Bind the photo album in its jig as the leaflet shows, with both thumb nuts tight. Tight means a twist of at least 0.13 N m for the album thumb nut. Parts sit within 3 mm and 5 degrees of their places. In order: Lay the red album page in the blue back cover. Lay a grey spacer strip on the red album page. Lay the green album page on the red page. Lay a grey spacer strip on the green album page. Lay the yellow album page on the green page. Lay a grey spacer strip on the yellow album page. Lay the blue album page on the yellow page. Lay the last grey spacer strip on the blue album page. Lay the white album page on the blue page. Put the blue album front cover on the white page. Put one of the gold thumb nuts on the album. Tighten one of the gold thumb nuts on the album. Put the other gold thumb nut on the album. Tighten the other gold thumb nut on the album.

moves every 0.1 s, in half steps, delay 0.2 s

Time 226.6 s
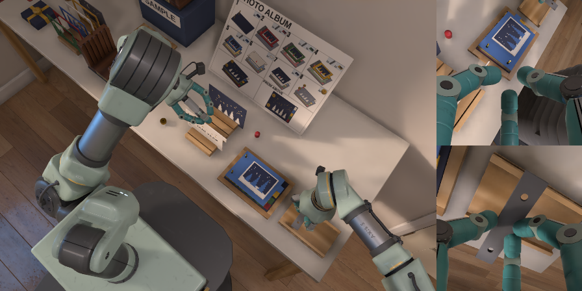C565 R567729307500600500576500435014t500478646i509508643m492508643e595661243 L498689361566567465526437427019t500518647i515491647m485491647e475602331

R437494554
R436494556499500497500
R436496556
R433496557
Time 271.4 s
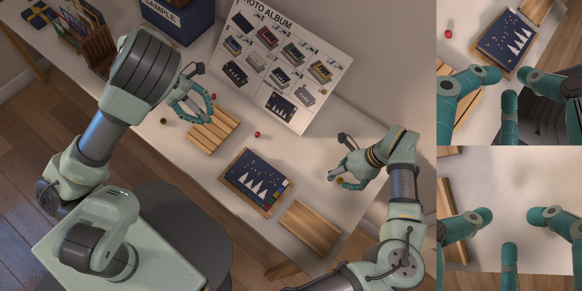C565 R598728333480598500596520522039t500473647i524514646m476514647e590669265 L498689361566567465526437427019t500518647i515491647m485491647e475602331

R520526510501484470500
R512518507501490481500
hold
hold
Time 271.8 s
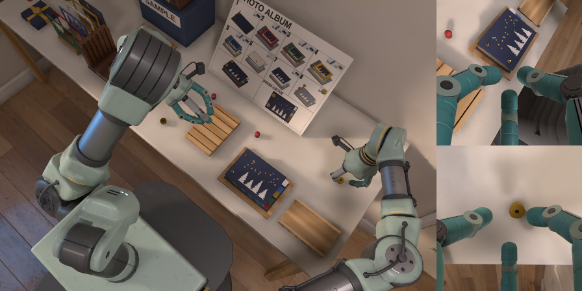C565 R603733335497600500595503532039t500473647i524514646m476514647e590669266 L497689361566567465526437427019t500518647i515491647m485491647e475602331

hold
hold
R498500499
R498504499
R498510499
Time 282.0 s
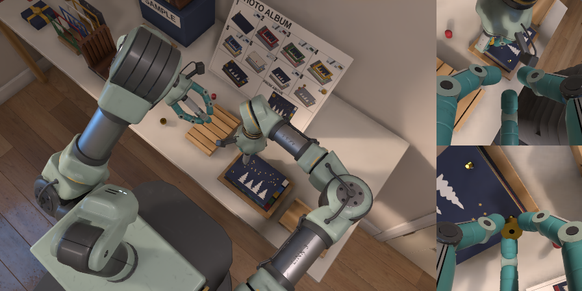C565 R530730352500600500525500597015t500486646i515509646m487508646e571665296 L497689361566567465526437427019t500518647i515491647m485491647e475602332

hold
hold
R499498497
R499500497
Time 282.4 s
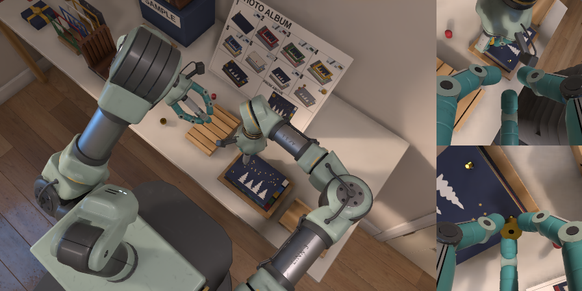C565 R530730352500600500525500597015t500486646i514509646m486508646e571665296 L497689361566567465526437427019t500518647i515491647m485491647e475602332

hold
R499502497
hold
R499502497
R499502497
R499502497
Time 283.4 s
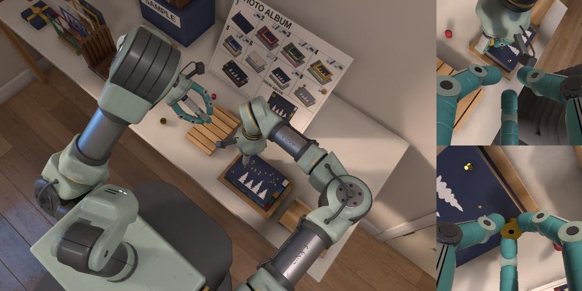C565 R530732352500600500525500597015t500486646i515509646m486508646e571666296 L497689361566567465526437427019t500518647i515491647m485491647e475602332

R498502499
R499502497
R499502497
R499502497
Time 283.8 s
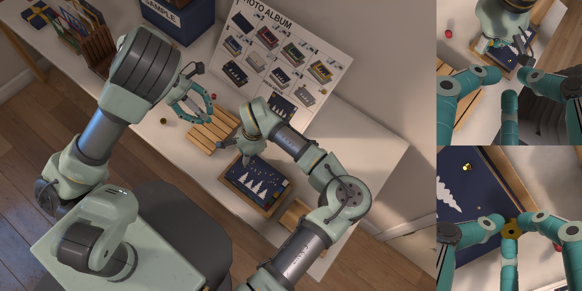C565 R530732352500600500525500597015t500486646i515509646m486508646e571666296 L497689361566567465526437427019t500518647i515491647m485491647e475602332

hold
hold
hold
hold
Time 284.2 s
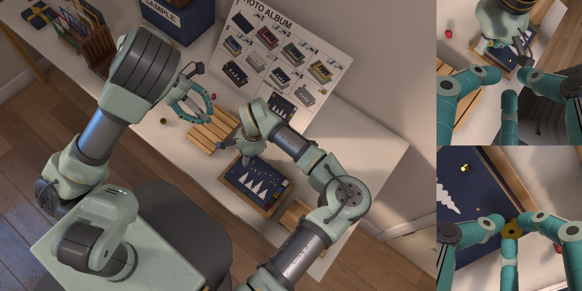C565 R530733352500600500525500597015t500486646i515509646m486508646e571667296 L497689361566567465526437427019t500518647i515491647m485491647e475602332

hold
R499500497t501509496i486492492
hold
hold
R499502497
hold
R499498497
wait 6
R498498499500510500500t501508496
R498498499500524500500
R498500499500546500500
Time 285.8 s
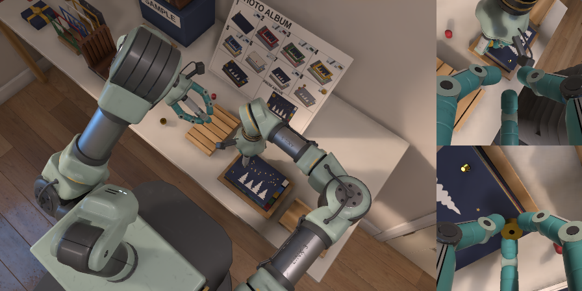C565 R530733352500600500526500597015t500486646i515509646m486508646e571667296 L497689361566567465526437427019t500518647i515491647m485491647e475602332

R498500499500564500500
R496500498500582500500
R496498498502596501500
R496500500502604501500
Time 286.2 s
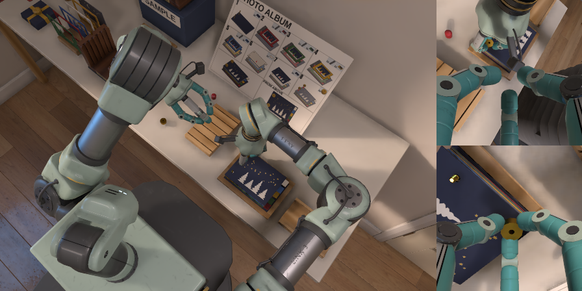C565 R529733352500600500554500584015t500486646i515508646m487508646e571669296 L497689361566567465526437427019t500518647i515491647m485491647e475602332

R496500500500610500500
R496500500500612500500t501508496i485493492m511494494
R497498501500612500500
R497498501500612500500t501508497
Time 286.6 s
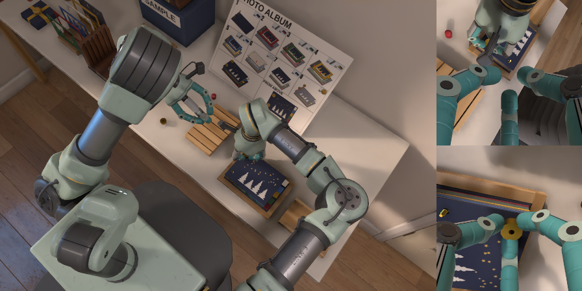C565 R529733352500600500592500539015t500486646i515509646m487508646e571672296 L497689361566567465526437427019t500518647i515491647m485491647e475602332

R497500501500612500500
R497500501500612500500
R499500502501612498500
R499500502501612498500
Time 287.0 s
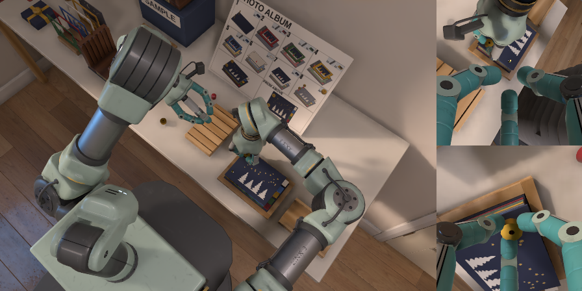C565 R529733353500600500597500477015t500486646i514509646m486508646e570676296 L497689361566567465526437427019t500518647i515491647m485491647e475602332

R499500502500614500500
R499498502502614501500
R499500502502614501500
R500500500500612500500
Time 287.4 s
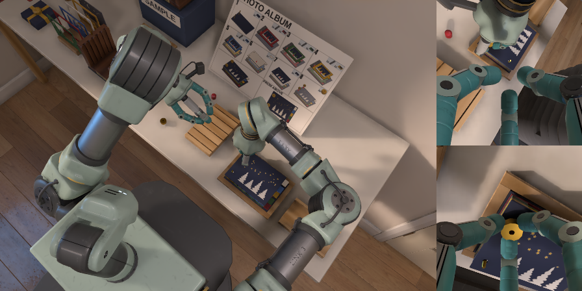C565 R529733353500600500565500424015t500487646i514509646m486508646e570680296 L497689361566567465526437427019t500518647i515491647m485491647e475602332

R500500500500612500500
R502498501500612500500
R502500501500612500500
R502500501500612500500
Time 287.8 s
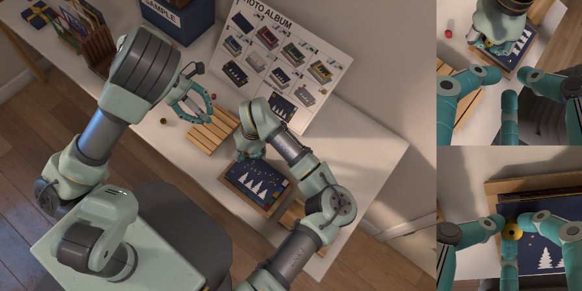C565 R529733354500600500508500400015t500486646i515509646m486508646e569684296 L497689361566567465526437427019t500518647i515491647m485491647e475602332

R501500498500612500500
R501498498500612500500
R501498498500612500500
R501500498500612500500t501508496m512495495
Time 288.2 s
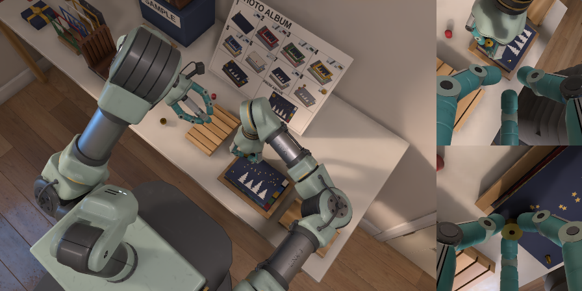C565 R530733354500600500448500415015t500486646i515509646m486508646e568688296 L497689361566567465526437427019t500518647i515491647m485491647e475602332

R502500496500614500500
R502500496500614500500
R502500496500614500500
R502498496500612500500
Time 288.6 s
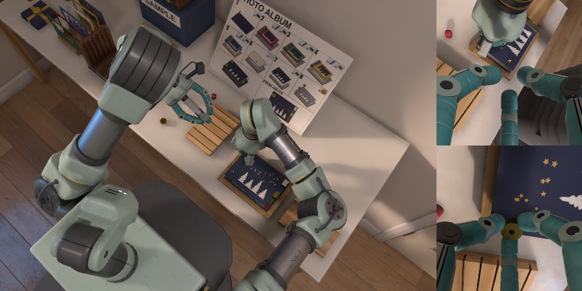C565 R530733353500600500407500463015t500486646i515509646m486508646e567693296 L497689361566567465526437427019t500518647i515491647m485491647e475602332

R500500496500612500500
R500500496500612500500
R500500496500612500500
R500498496500612500500
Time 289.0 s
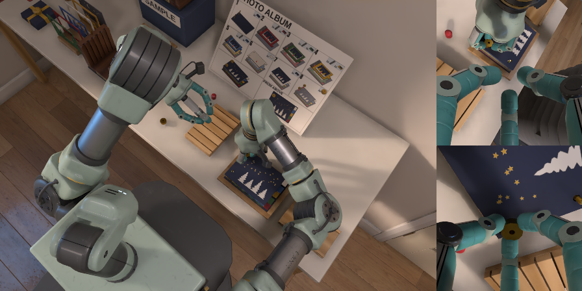C565 R530733353500600501403500525015t500487646i515509646m486508646e565696296 L497689361566567465526437427019t500518647i515491647m485491647e475602332

R498498495500610500500
R500500496500584500500
R499500497500550500500
hold
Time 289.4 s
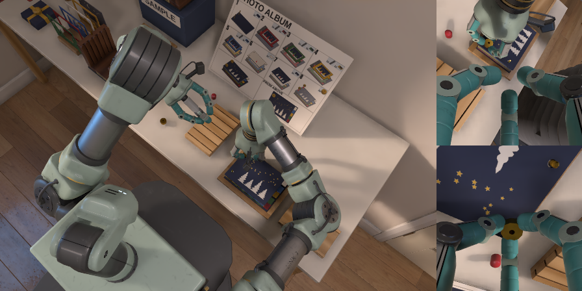C565 R530733353500600501434500575015t500487646i515509646m486508646e565697296 L497689361566567465526437427019t500518647i515491647m485491647e475602332

hold
hold
hold
R499498497t501505498i491495496m507497497
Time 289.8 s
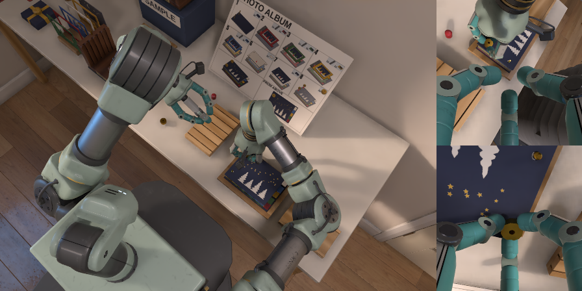C565 R530733353500600501441500581015t500486646i515509646m486508646e565697296 L497689361566567465526437427019t500518647i515491647m485491647e475602332

R499496497t500501500i498499500m501499500e504490502
R498496499t500499500i501501500m499501500
R498494499500498500500t500498500i502501500m498501500e506482502
R498494499500488500500t500496499i503502499m497502499
R498494499500472500500t500492500i505503500m495503500e511468500
R498496499500438500500t500490500i506504500m494504500e518446499
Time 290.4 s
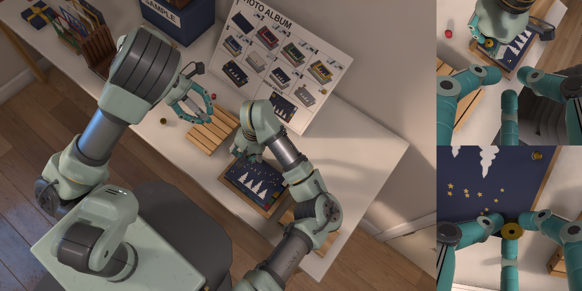C565 R530733353500600500441500580020t500484647i517510646m485509647e566694296 L497689361566567465526437427019t500518647i515491647m485491647e475602332

R500496500500406500500t500493501i503502501
R500496500500380500500i502501500
R500498500500370500500t500499500m498500500
R500498500500366500500
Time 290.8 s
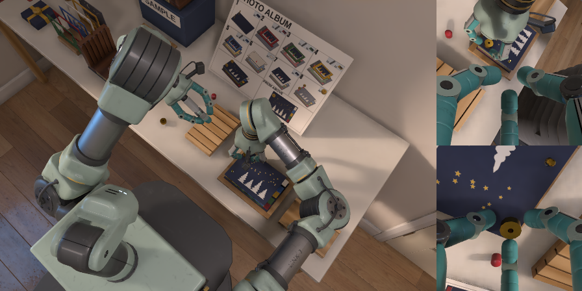C565 R530733353500600500416500555034t500475647i522513646m479513646e569686296 L497689361566567465526437427019t500518647i515491647m485491647e475602332

R500498500500366500500
R498496499500366500500
R498496499500366500500
R497496501500366500500
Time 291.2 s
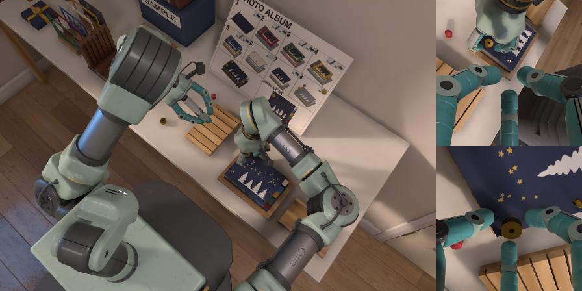C565 R530733353500600500401500483035t500474647i522513646m478513646e570679296 L497689361566567465526437427019t500518647i515491647m485491647e475602332

R498498499500366500500
R498498499500364500500
R498498499500364500500
R496496498500364500500
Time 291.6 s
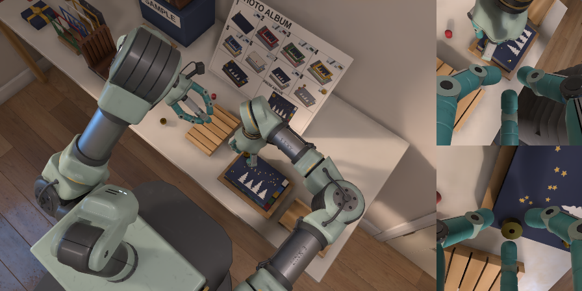C565 R530733354500600500440500420035t500474647i522513646m478513646e570673296 L497689361566567465526437427019t500518647i515491647m485491647e475602332

R496496498500366500500
R496496498500366500500
R497498497500366500500
R497498497500366500500e497480501
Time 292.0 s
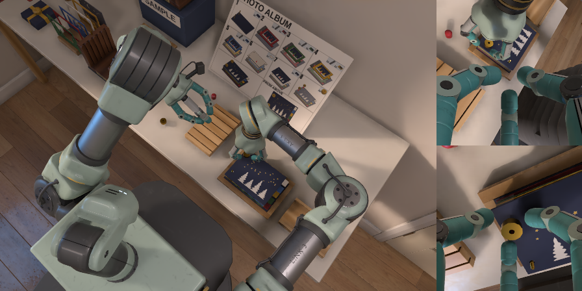C565 R529733354500600500511500401035t500474647i522513646m478513646e570667297 L497689361566567465526437427019t500518647i515491647m485491647e475602332

R498498495500364500500
R497498497500364500500
R497498497500364500500
R498498495500366500500
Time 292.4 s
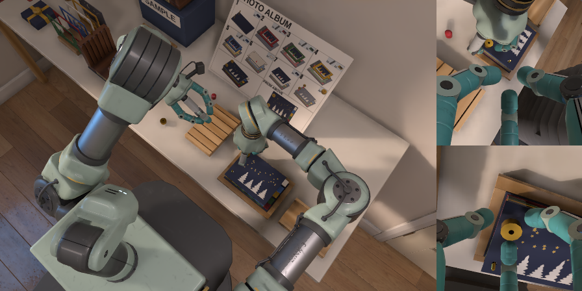C565 R529733354500600500576500436035t500474647i522513646m478513646e569663297 L497689361566567465526437427019t500518647i515491647m485491647e475601332

R500496496500366500500
R500496496500366500500
R500496496500364500500
R500496496500364500500
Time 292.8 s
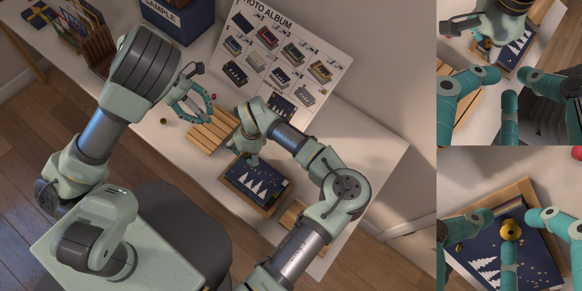C565 R529733353500600500600500505035t500474647i522513646m478513646e569658297 L497689361566567465526437427019t500518647i515491647m485491647e475601332

R502498496500364500500e498490499
R502498496500366500500
R502498496500372500500
R502498496500408500500
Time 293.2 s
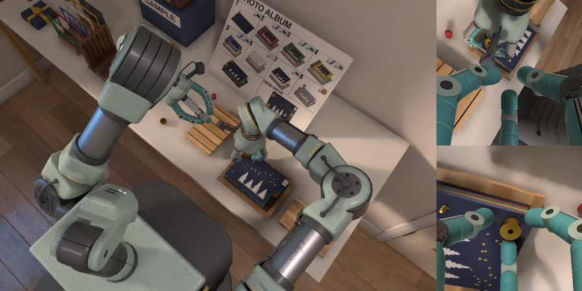C565 R529733353500600500568500573035t500474647i522513646m478513646e568655297 L497689361566567465526437427019t500518647i515491647m485491647e475601332

R501496498500448500500
hold
hold
hold
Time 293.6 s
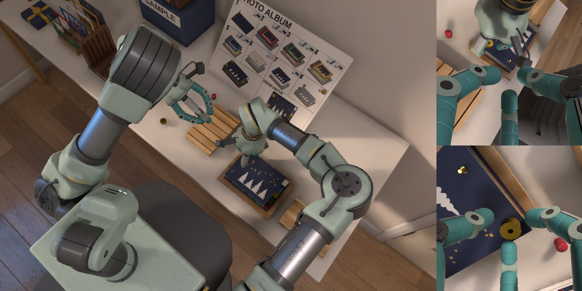C565 R529733353500600500526500597035t500474647i522513646m478513646e568654297 L497689361566567465526437427019t500518647i515491647m485491647e475601332

hold
Rt500505500i497498500m504498500
hold
Rt500505500m504498500
R499498497t500505500i497498500m504498500
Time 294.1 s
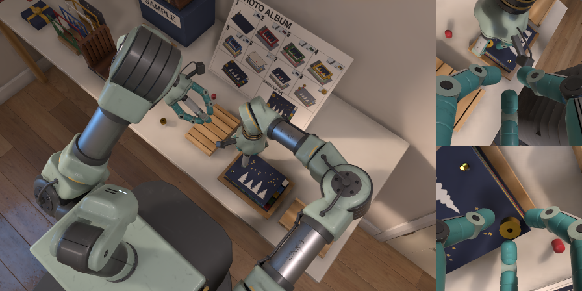C565 R529733353500600500525500597030t500478647i521512646m480511646e568654297 L497689361566567465526437427019t500518647i515491647m485491647e475601332

Rt500505500i497498500m504498500
Rt500505500i497498500m504498500
Rt500505500i497498500m504498500
Rt500500499i497498500m504498500
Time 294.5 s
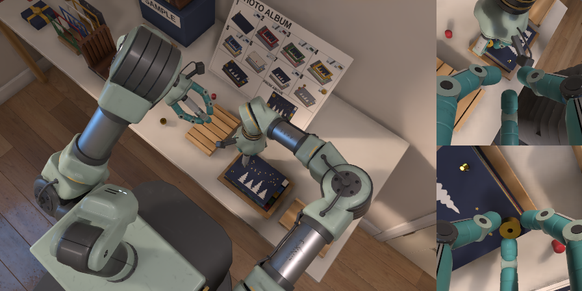C565 R529733353500600500525500597021t500483647i517510646m484509647e568654297 L497689361566567465526437427019t500518647i515491647m485491647e475601332

Rt500499500i497498501m501500500
Rt500501499i501500500m501499499
Rt500507498i496498498m506496497
Rt500510496i491495494m511494494
hold
Ri491495496
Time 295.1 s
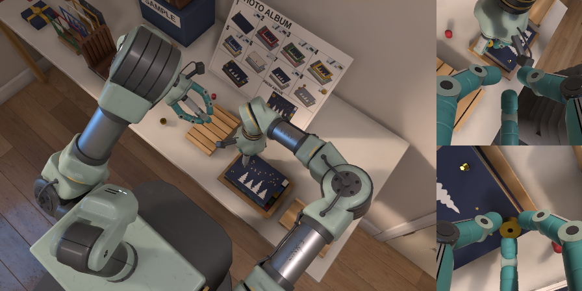C565 R530733352500600500525500597016t500485646i515508646m486508646e568654297 L497689361566567465526437427019t500518647i515491647m485491647e475601332

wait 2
R498496499500506500500
R498498499500520500500
R498498499500540500500
R499500497501560498500
R499500497501578498500
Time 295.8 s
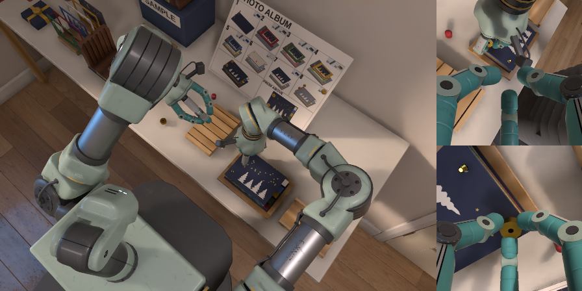C565 R529733353500600500533500594016t500485646i515508646m486508646e568654297 L497689361566567465526437427019t500518647i515491647m485491647e475601332

R499500497500594500500
R498500499502606501500
R498500499502614501500i491497496
R498500499502616501500
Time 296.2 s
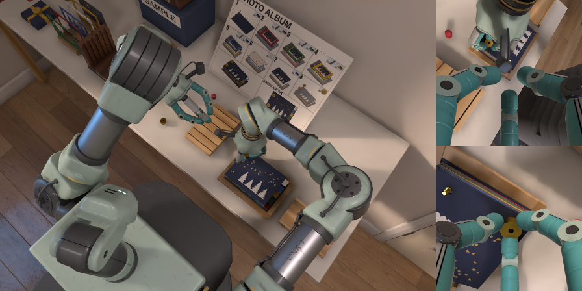C565 R529733353500600500573500568016t500485646i515508646m487509646e568656297 L497689361566567465526437427019t500518647i515491647m485491647e475601332

R499500497500616500500t500509496i489497495m510493495
R499500497500614500500t500510495i488496494m512492494
R499500497500614500500t500511495i486495493m513492493
R499500497500614500500
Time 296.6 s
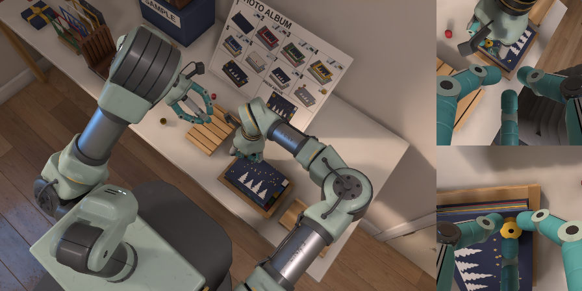C565 R529733353500600500599500510016t500485646i515508646m487508646e569659297 L497689361566567465526437427019t500518647i515491647m485491647e475601332

R499498497500616500500
R499498497500616500500
R499500497500616500500
R499500497500616500500
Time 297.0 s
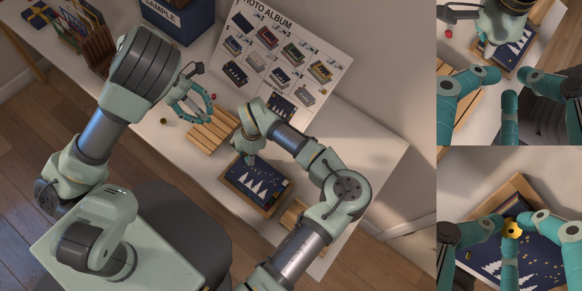C565 R529733353500600500586500448015t500486646i515508646m487508646e569661297 L497689361566567465526437427019t500518647i515491647m485491647e475601332

R499498497500616500500i487495494
R499498497500614500500
R499500497500614500500
R499500497500614500500
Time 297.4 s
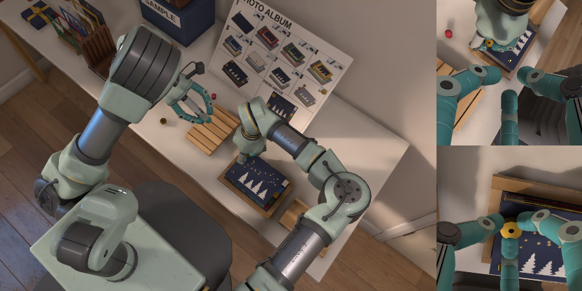C565 R529733353500600500537500407015t500485646i515508646m487508646e570664297 L497689361566567465526437427019t500518647i515491647m485491647e475601332

R499498497500616500500
R499498497500616500500
R499500497500616500500
R499500497500614500500
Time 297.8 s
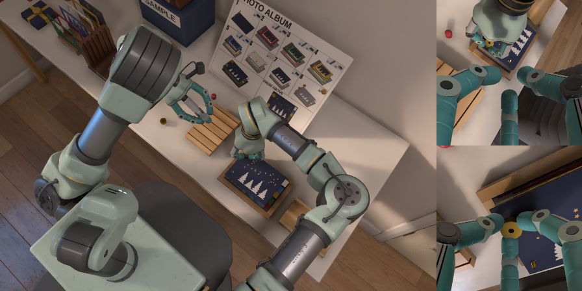C565 R529733353500600500474500403015t500485646i515508646m487508646e570668296 L497689361566567465526437427019t500518647i515491647m485491647e475601332

R499498497500614500500
R499498497500614500500
R499498497500616500500
R497500497500616500500
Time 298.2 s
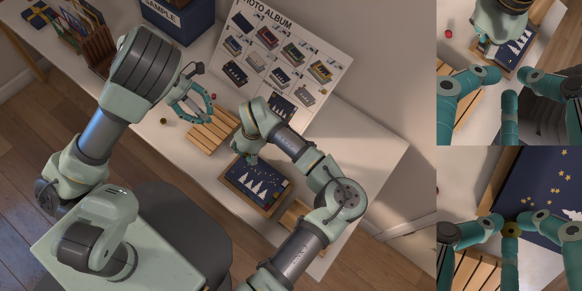C565 R530733353500600500421500438015t500485646i515508646m487508646e570672296 L497689361566567465526437427019t500518647i515491647m485491647e475601332

R497500497502616501500
R497498497502614501500
R497498497500614500500
R496498498500614500500t501512494i486496493m513494493
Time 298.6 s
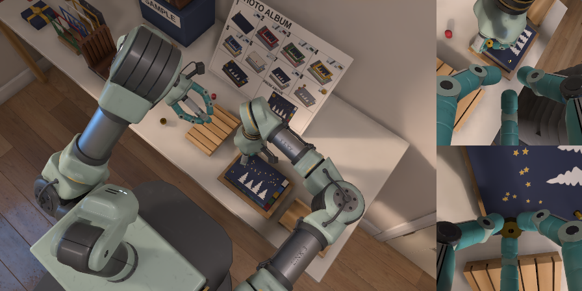C565 R530733353500600500400500499015t500485646i515508646m487508646e571677296 L497689361566567465526437427019t500518647i515491647m485491647e475601332

R496498498500614500500
R496498498500596500500
R496498498500562500500
hold
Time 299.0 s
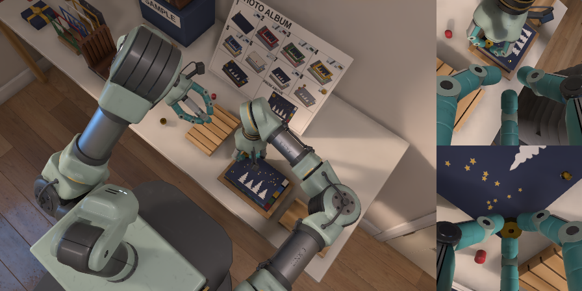C565 R530733353500600500418500557015t500486646i515509646m487508646e570681296 L497689361566567465526437427019t500518647i515491647m485491647e475601332

hold
Ri487495494m514494493
hold
Rt500509496i490496496m511495495
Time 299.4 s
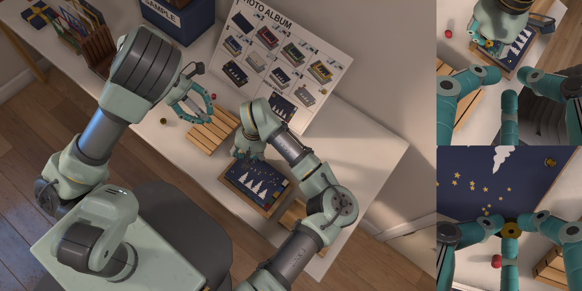C565 R530733353500600500427500568017t500485647i515509646m486508647e570682296 L497689361566567465526437427019t500518647i515491647m485491647e475601332

Rt500503499i497499499m504498499
R498496499t500499500i501500500m499500500
Rt500498500i502501500m498501500
R498494499502496501500t500497500i503502500m497502500
R498494499500488500500t500496500i503503500m497502500
R498494499500472500500t500491500i506504500m494504500
R498496499501436498500t500493500i504502500
R498498499500402500500
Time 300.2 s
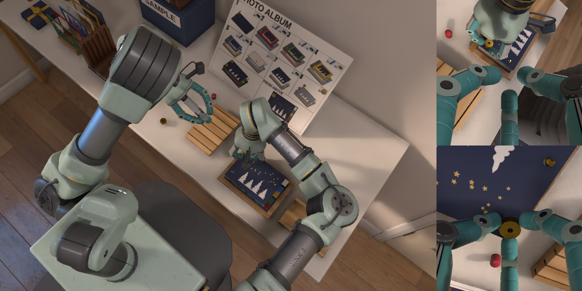C565 R530733353500600500424500565024t500481647i518511646m483510647e570681296 L497689361566567465526437427019t500518647i515491647m485491647e475601332

R498498499500376500500m498501500
R499496497500366500500
R499496497500362500500m499500500
R499496497500360500500e503470499
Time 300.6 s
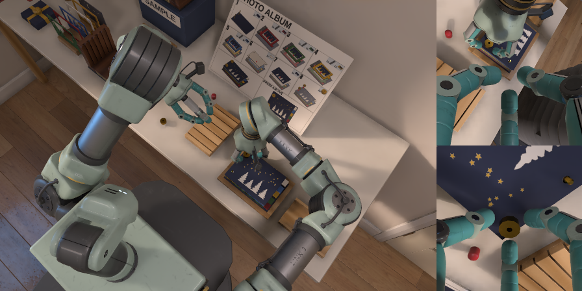C565 R529733353500600500402500518034t500475647i522513646m478513647e570676296 L497689361566567465526437427019t500518647i515491647m485491647e475601332

R498498499500360500500
R498498499500360500500
R496496498500360500500
R497496497500360500500
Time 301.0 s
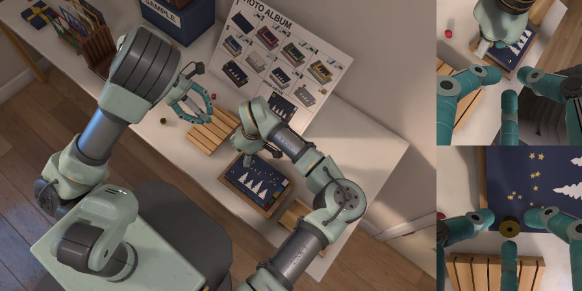C565 R529733353500600500417500444035t500475647i522513646m478513647e570671296 L497689361566567465526437427019t500518647i515491647m485491647e475602332

R497498497500360500500
R497498497500360500500
R499498497500360500500
R499498497500360500500
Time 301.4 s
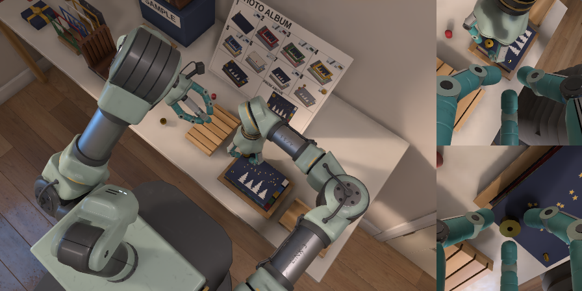C565 R529733353500600500482500402035t500475647i522513646m478513647e570665297 L497689361566567465526437427019t500518647i515491647m485491647e475602332

R499498497500360500500
R499498497500360500500
R499496497500360500500
R500498496500360500500
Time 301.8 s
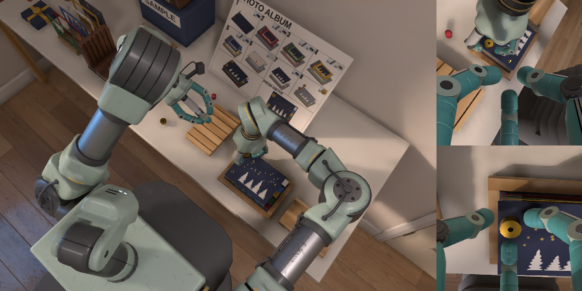C565 R529733353500600500556500417035t500475647i522513646m478513647e569660297 L497689361566567465526437427019t500518647i515491647m485491647e475602332

R502496496500360500500e497486501
R500498496500360500500
R501496498500360500500
R501498498500360500500
